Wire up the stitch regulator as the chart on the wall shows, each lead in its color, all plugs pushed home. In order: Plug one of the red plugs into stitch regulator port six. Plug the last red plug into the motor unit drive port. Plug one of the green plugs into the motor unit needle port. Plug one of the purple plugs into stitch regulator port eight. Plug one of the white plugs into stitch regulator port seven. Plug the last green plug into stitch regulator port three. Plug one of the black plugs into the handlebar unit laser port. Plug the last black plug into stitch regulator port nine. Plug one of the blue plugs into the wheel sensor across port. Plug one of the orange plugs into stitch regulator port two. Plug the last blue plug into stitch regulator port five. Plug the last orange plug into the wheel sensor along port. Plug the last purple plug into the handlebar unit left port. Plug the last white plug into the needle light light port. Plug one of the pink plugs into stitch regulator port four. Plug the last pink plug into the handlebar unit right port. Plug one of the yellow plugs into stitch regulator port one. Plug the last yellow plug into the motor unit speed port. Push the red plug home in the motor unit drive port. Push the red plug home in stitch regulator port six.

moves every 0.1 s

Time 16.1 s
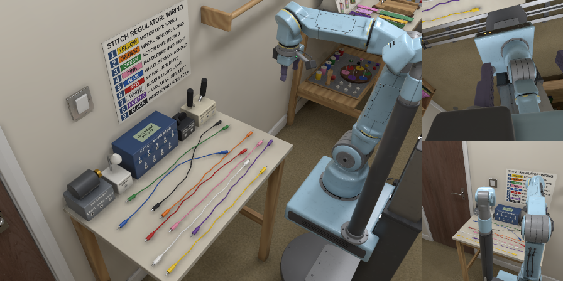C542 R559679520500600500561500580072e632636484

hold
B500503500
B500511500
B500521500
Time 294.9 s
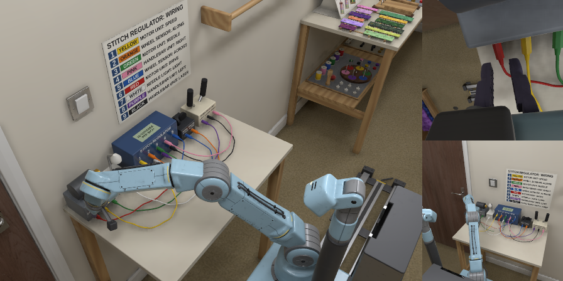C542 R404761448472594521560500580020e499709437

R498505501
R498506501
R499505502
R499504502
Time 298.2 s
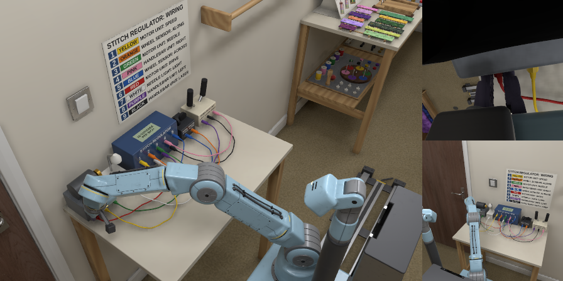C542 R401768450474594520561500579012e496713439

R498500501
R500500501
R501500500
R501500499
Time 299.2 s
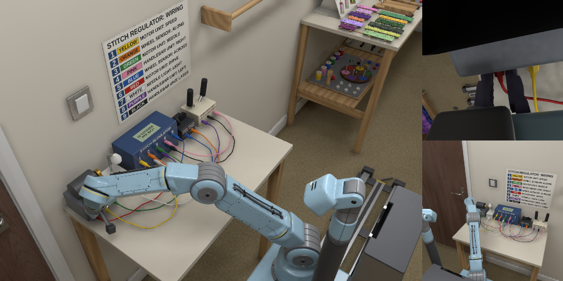C542 R401768450473594521561500579019e496712438

hold
R500499500
hold
hold
hold
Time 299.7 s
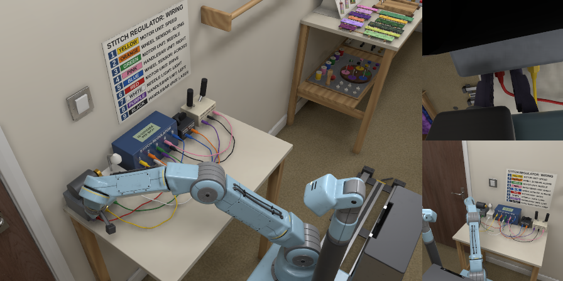C542 R401768450473594521561500580020e496712438

R501497499
R502494498
R504489497
R506486496
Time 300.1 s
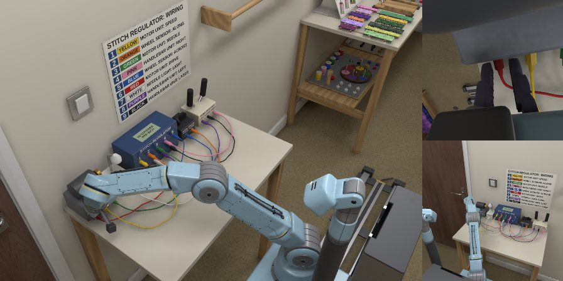C542 R402765449473594521561500580020e497711438

R509481494
R511478492
R514477493
R516479495
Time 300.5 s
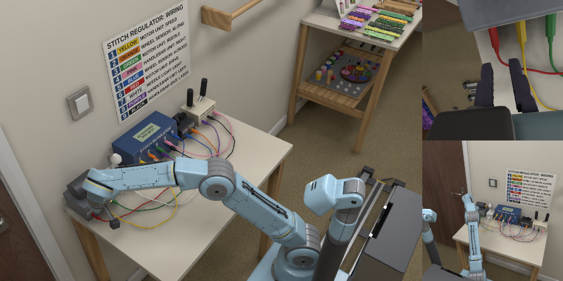C542 R408755446473594521561500580020e502706436

R515482497
R512486497
R508491498
R506495499
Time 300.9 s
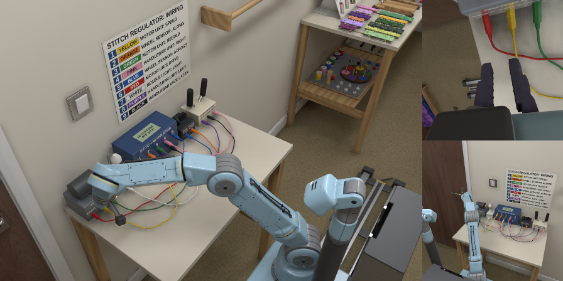C542 R412750445473594521561500580020e508701435

hold
hold
hold
hold
R503498502500500500492
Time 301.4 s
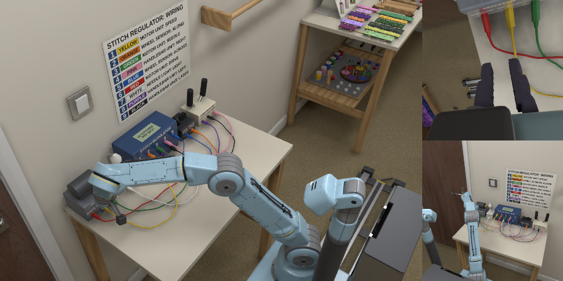C542 R413750445473594521561500580020e508700435

R507497505
R512496509
R515496511499500499500e514490509
R520494516
